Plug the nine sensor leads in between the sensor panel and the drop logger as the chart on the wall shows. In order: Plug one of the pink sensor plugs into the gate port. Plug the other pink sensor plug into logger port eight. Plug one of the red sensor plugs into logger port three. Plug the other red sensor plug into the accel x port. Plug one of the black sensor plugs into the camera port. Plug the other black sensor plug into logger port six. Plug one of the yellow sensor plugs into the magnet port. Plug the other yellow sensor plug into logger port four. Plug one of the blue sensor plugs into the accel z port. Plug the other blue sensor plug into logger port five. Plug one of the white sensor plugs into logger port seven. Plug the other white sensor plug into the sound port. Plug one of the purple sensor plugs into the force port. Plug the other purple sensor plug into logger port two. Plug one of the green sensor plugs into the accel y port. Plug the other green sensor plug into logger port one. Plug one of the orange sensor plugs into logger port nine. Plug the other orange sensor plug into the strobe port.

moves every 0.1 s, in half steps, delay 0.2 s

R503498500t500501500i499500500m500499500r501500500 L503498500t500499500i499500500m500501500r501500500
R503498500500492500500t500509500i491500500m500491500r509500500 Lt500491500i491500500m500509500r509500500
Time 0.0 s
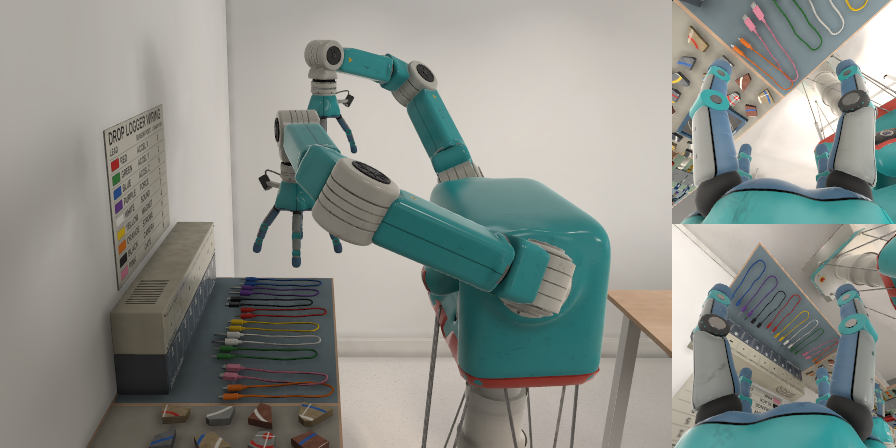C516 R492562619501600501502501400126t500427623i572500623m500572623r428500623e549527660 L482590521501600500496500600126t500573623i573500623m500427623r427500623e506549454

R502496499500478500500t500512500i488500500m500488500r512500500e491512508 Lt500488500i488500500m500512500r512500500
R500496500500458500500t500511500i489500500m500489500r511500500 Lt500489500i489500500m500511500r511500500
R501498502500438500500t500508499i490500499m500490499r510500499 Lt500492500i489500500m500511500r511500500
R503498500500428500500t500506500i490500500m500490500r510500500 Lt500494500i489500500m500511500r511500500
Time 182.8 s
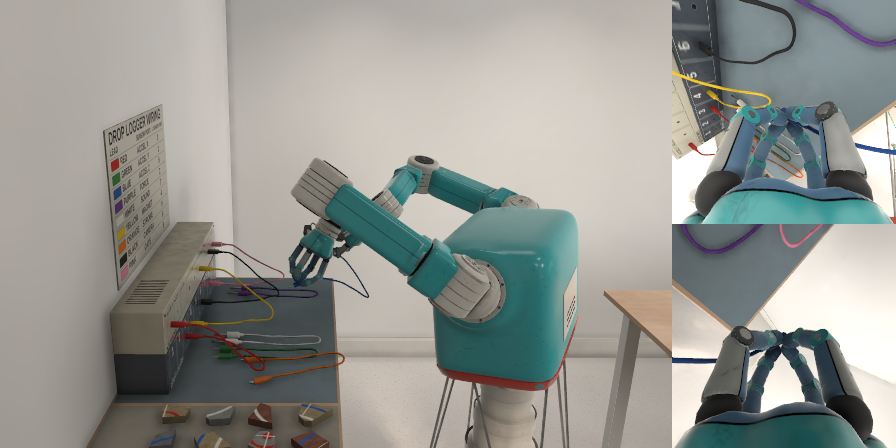C516 R495635650432564536493446584003t500489620i507500617m500505617r486500621e562593696 L478638600451585479526537589006t500512620i505500617m500494617r487500621e493567544

B502500533
R502496496 L502496496 B503501545
B504503554
R499500498 L499498498 B505505562
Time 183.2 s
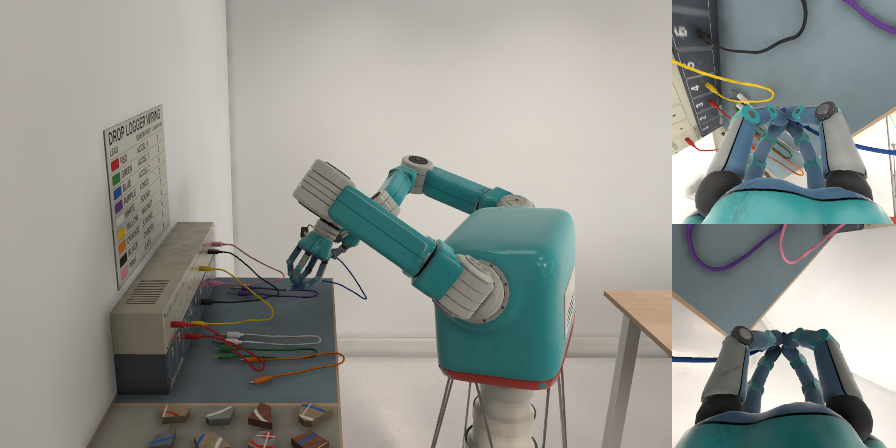C516 R492634645430564532489446583003t500489620i507500617m500505617r486500621e555593695 L477638594452585476522537590006t500512620i505500617m500494617r487500621e495567539

L500498497 B505507565
B505510565
R502498499 B506513564
B505515560
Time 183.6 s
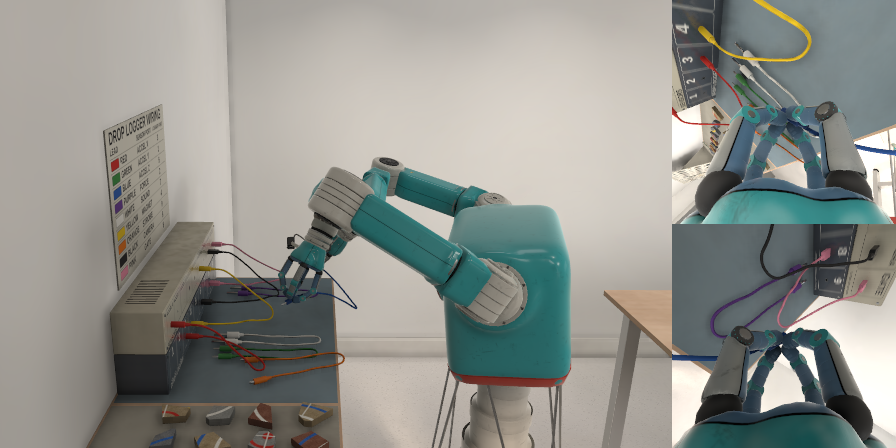C516 R478635621425564516470446579003t500489620i507500617m500505617r486500621e525593682 L475638568459585466501537593006t500512620i505500617m500494617r487500621e506567517

B504518552
B503521546
B501524535
L500498500 B500526526
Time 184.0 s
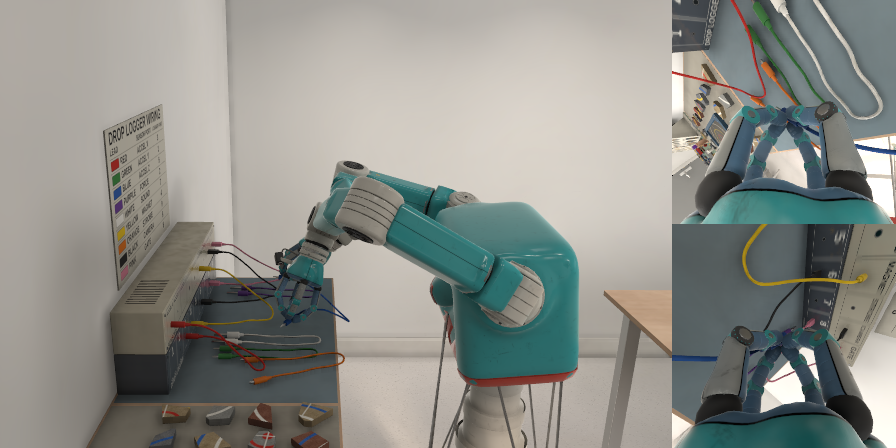C516 R469635597423564500454446570003t500489620i507500617m500505617r486500621e503593668 L478638545467585458481537591006t500512620i505500617m500494617r487500621e518567502

B500527523
L504496499500500500500 B499528512
R501496502 L501498502
hold
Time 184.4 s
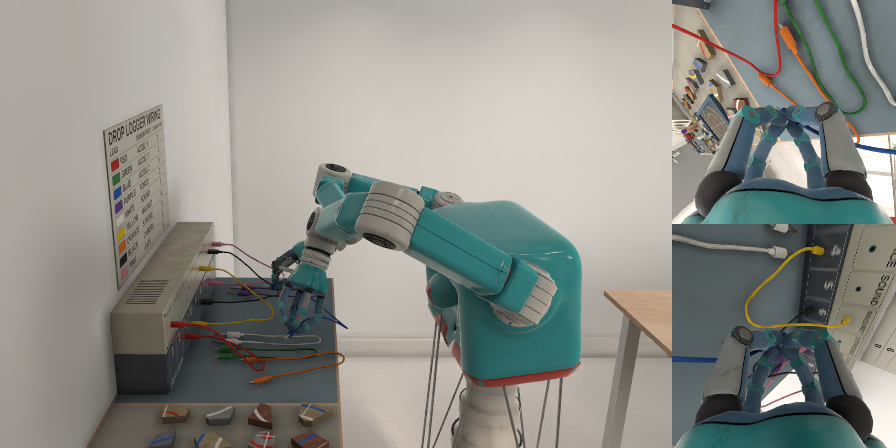C516 R467635588424564494449446567003t500489620i507500617m500505617r486500621e497593663 L479638537470585456474537589006t500512620i505500617m500494617r487500621e522567498

R503496500
hold
hold
hold
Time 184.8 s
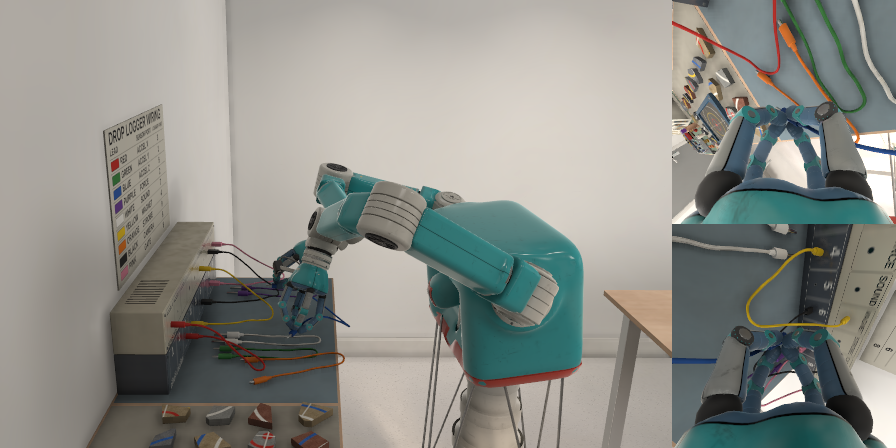C516 R467635588424564494449446567003t500489620i507500617m500505617r486500621e498593663 L480638537471585456474537589006t500512620i505500617m500494617r487500621e523567498

hold
hold
B500500500
hold
